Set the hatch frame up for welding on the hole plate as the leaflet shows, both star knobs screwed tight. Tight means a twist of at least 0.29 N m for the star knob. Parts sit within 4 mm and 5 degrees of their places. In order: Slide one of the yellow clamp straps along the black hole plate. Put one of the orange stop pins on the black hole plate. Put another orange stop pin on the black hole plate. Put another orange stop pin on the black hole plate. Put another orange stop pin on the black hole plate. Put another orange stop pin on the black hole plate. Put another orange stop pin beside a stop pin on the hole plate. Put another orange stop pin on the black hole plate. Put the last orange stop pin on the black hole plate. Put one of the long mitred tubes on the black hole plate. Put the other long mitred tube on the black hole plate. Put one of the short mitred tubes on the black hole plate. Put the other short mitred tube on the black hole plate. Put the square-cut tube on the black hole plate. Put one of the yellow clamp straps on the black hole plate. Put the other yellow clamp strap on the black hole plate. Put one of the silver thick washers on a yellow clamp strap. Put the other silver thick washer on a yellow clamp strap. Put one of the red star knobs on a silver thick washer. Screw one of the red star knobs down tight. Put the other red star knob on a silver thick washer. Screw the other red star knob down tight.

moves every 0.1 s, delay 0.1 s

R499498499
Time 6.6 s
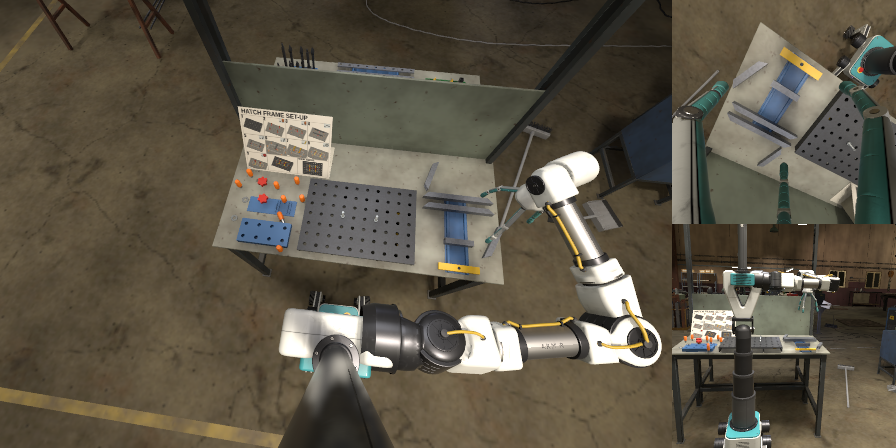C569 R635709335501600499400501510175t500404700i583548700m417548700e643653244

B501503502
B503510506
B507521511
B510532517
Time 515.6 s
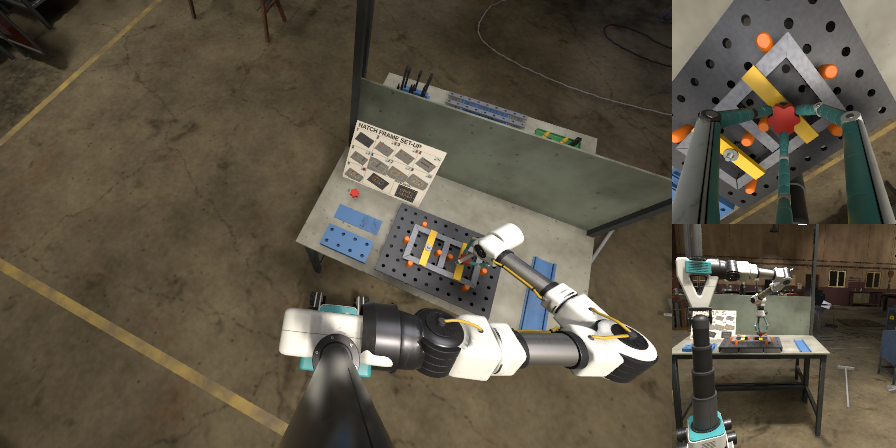C569 R633777316501600500489500401038t500474698i522513699m478513699e642657237

R499500499
Rt500516496i477484490m523486491
R499500499
hold
hold
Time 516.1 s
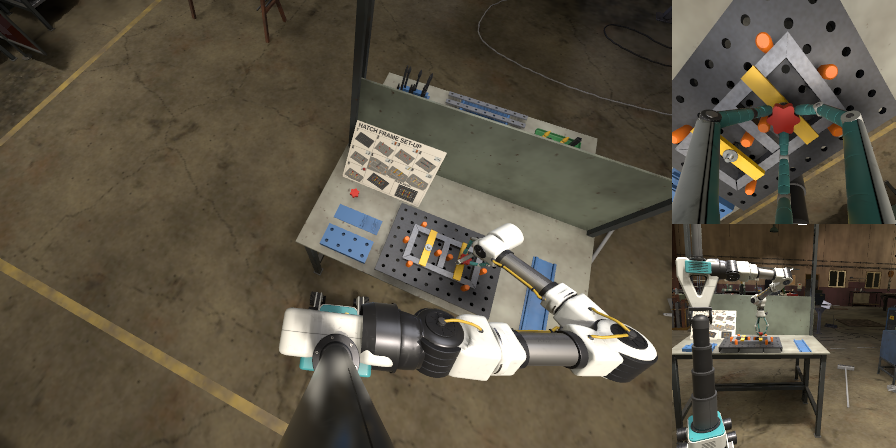C569 R633778316501600500489500401038t500473699i522512699m478512699e642657238

R499499499
hold
R499500499i477486491
R498500499
hold
R498499499
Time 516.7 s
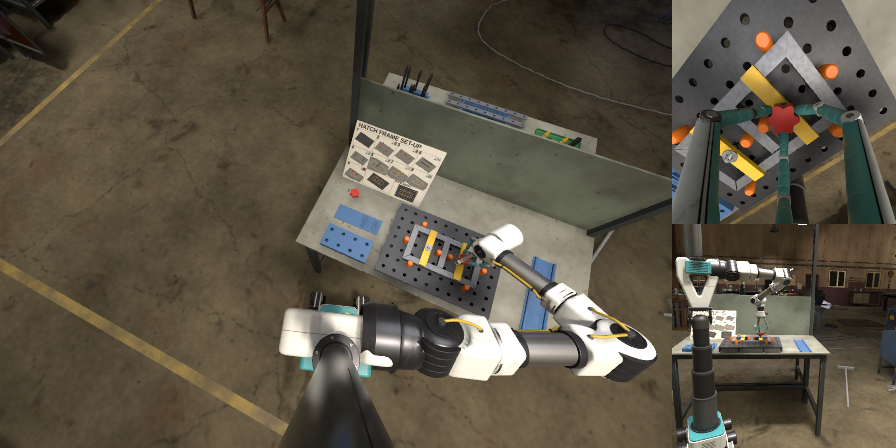C569 R633778316501600500489501401038t500473699i522512699m478512699e642657238

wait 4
R498499500500502500500
R498499500500506500500
R499500500500512500500
R499500500500517500500
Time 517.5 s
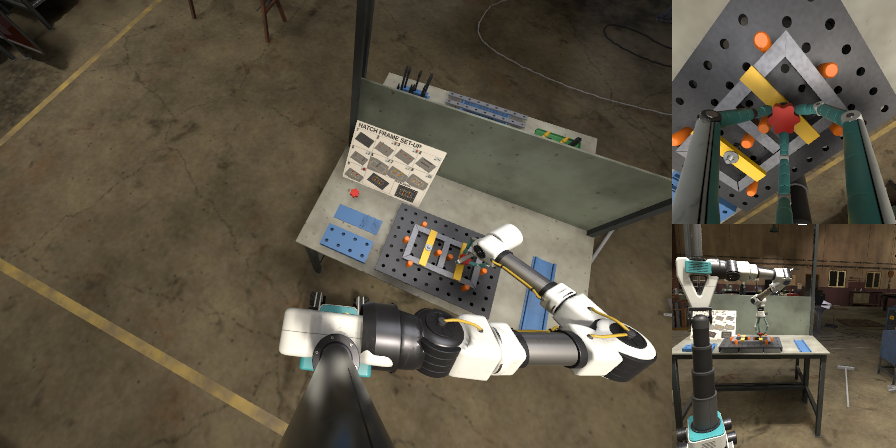C569 R633778316501600500484501401038t500473699i523512699m479513698e642657238

R499499500500525500500
R499499500500532500500
R499499500500541500500i475487491m521485492
R499500500500549500500
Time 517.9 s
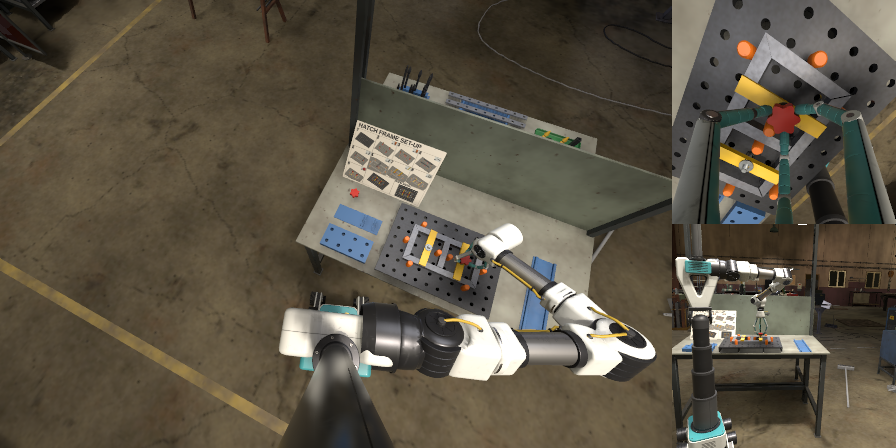C569 R633778316501600500453500412038t500474699i523512699m479513698e643657238

R499500500500554500500
R499499500500556500500
R499499500500557500500
R499499500500557500500
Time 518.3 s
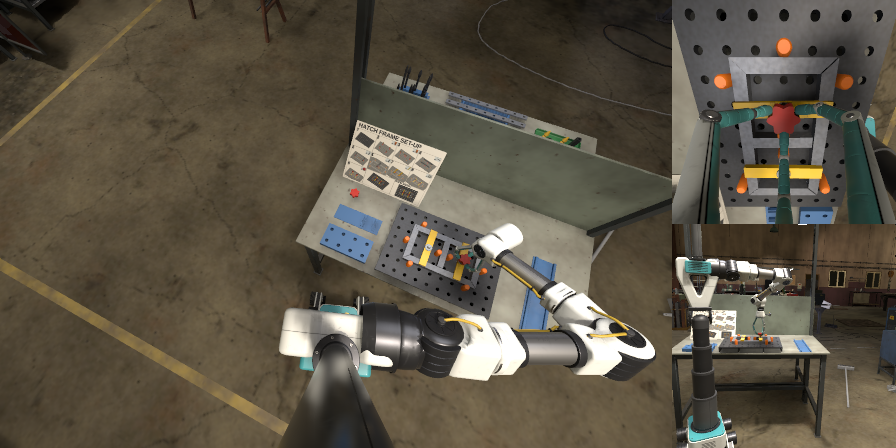C569 R633778317501600499411500455038t500474699i522512699m479513698e643657238

R499500499501557500500
R499499499501557500500
R499499499500557500500
R499500499500557500500
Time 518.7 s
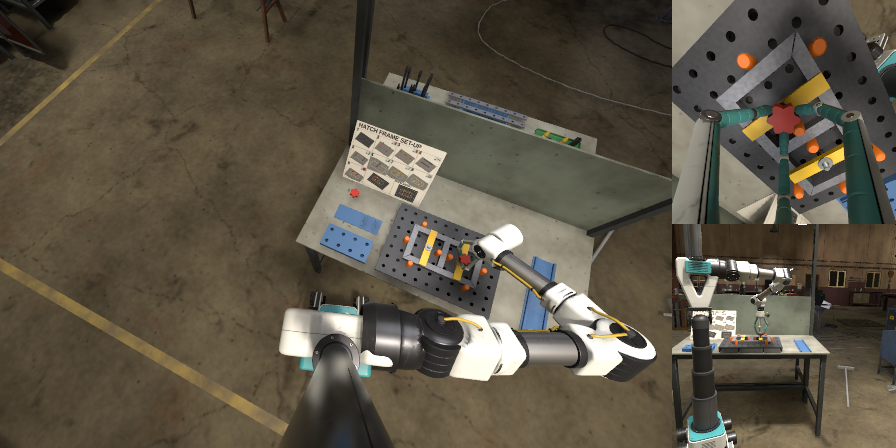C569 R633778317500600500400500510038t500473699i522512699m479512699e643657238

R499500499500558500500
R499499499500558500500
R499499499500558500500
R499500499500557500500
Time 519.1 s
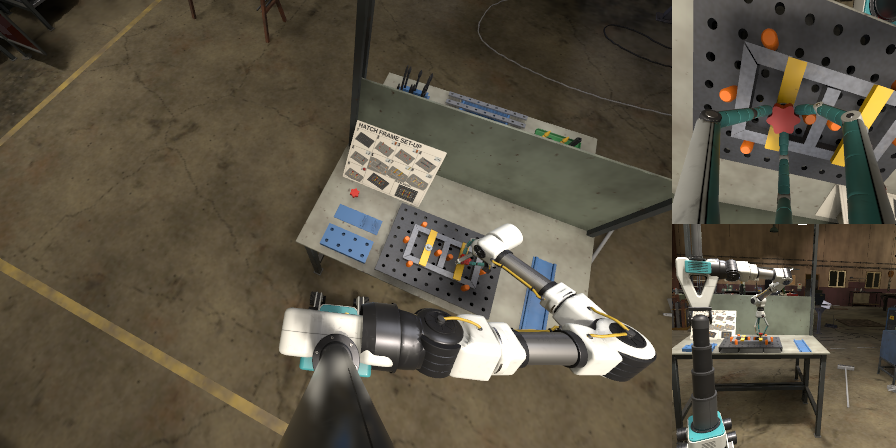C569 R633778317500600499427501568038t500473699i522512699m478512699e643657238

R499500499500557500500
R499499498500557500500
R498499498500557500500
R498499499500557500500
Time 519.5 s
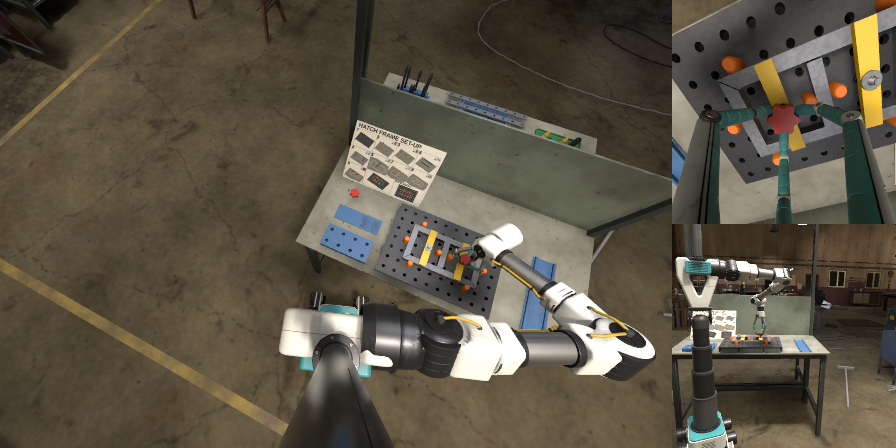C569 R634778317500600499482501598038t500474699i522512699m478512699e643657238

R498500499500557500500
R498500499501558500500
R498499499501558500500
R498499499501557500500
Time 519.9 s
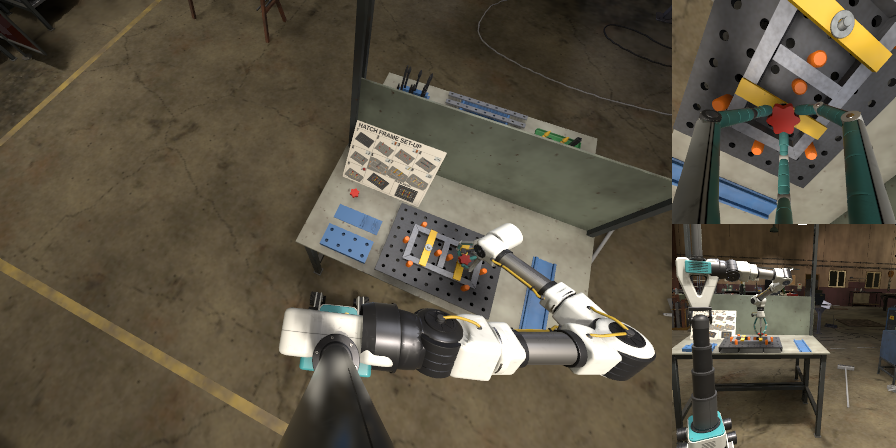C569 R634778316499600500552500585038t500474699i522512699m478512699e642657238

R498499499500557500500
R498499499500557500500
R498499499500557500500
R498499499500557500500
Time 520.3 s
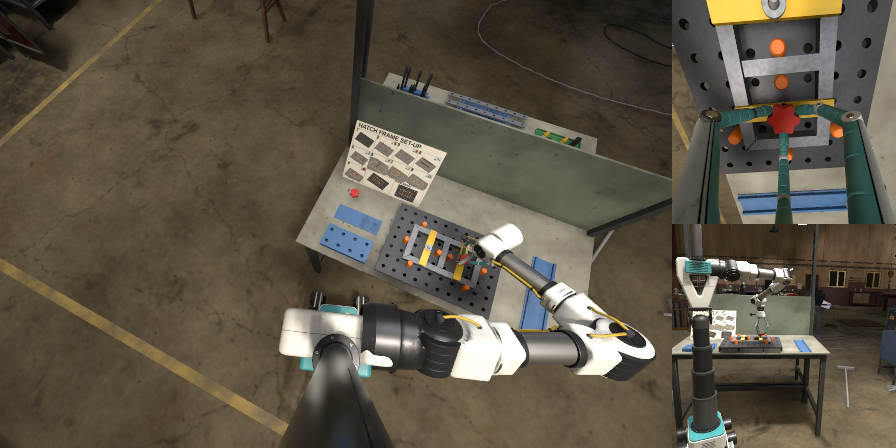C569 R634778316499600500590500544038t500474699i522512699m478512699e642657238

R498499499500558500500
R497500499501557500500
R497499499501551500500
R498499500500544500500
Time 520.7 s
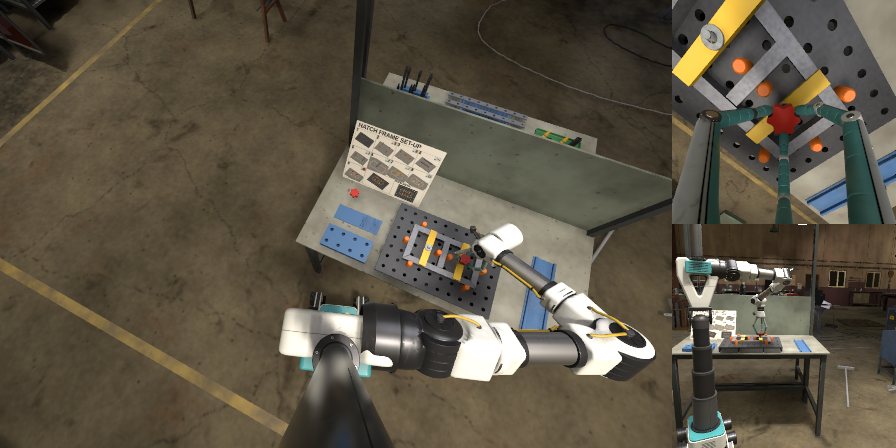C569 R633778316500600501597501475038t500474699i522513699m478513699e642657238

R498499500500535500500
R498499500500527500500
R498499500500517500500t500516496m522484491
R498499500500509500500
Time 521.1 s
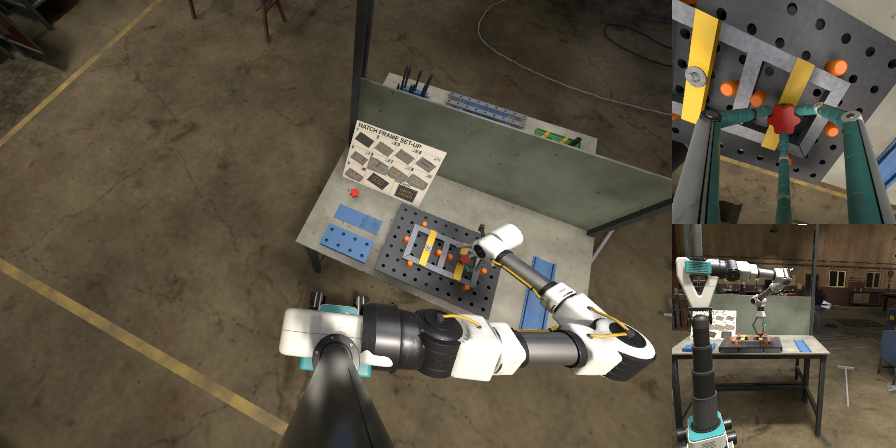C569 R633778316500600501584501446038t500474699i522512699m478513699e642657238

hold
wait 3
Rt500508498i488493496m511492496
Rt500501500i500500501m500500501
Rt500499500i501500500m499500500
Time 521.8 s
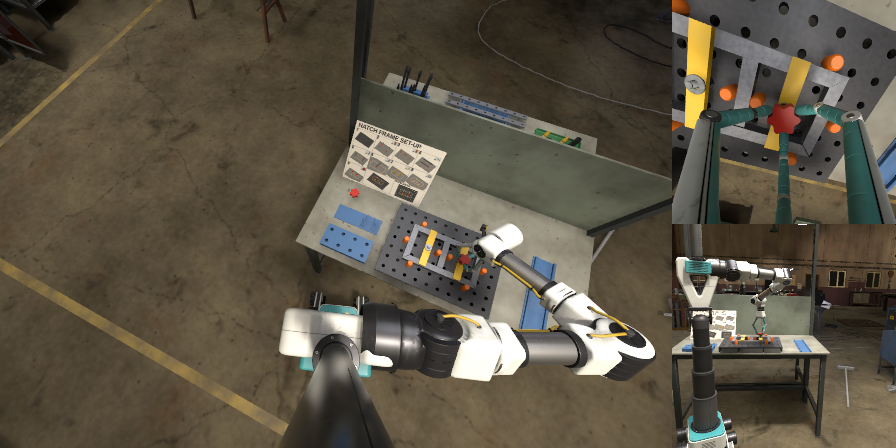C569 R633778316500600501581500441040t500473699i523513699m477513699e642657238

Rt500498500i501500500m499500500
Rt500497500i501500499m499500499
Rt500497500i502501500m498500500
Rt500492500i508504500m492504500
Rm492504501
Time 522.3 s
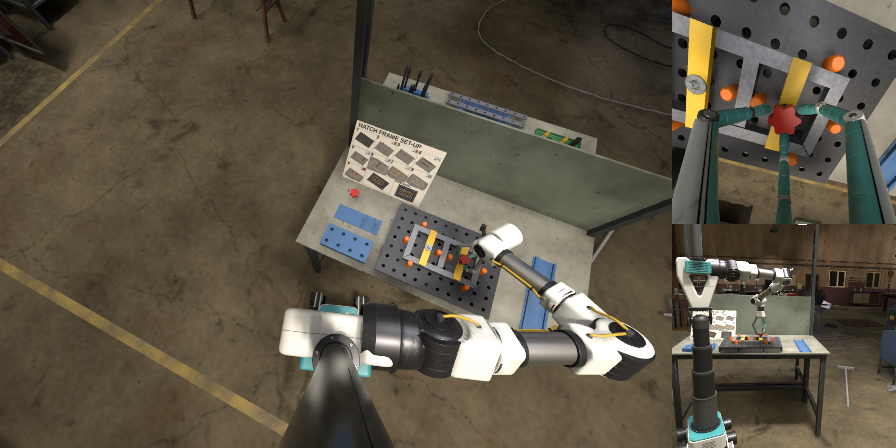C569 R633779316500600501581501442045t500470699i525514699m475514699e642657238

hold
Rt500498501
R499499499500496500500
R498498499500489500500
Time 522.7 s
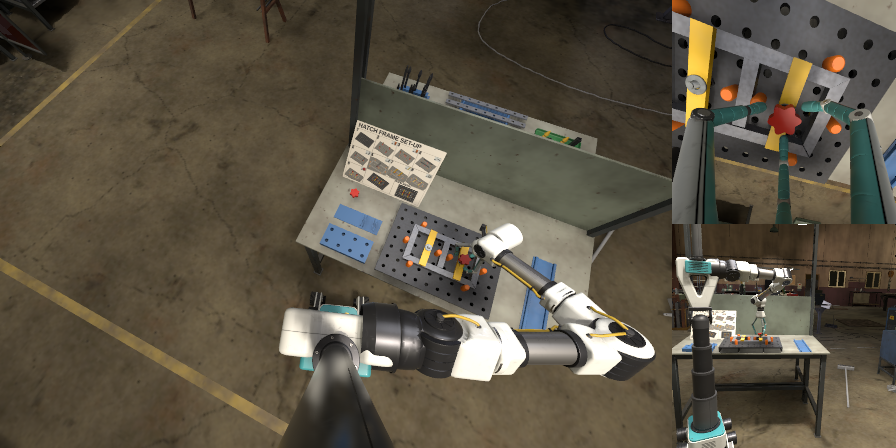C569 R633779316500600501581501442061t500463699i532518699m468518700e642657238

R498498499500477500500
R498498499500464500500
R499498499501452500500
R499499499501442500500
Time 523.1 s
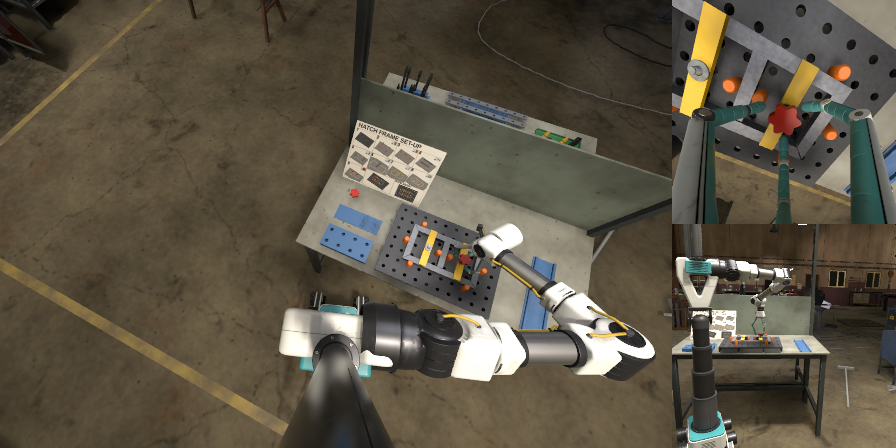C569 R633779316500600501592501460061t500463700i532518699m468518700e642657238

R499499499500435500500
R498499499500432499500
R498498499500430499500
R498498499500430500500
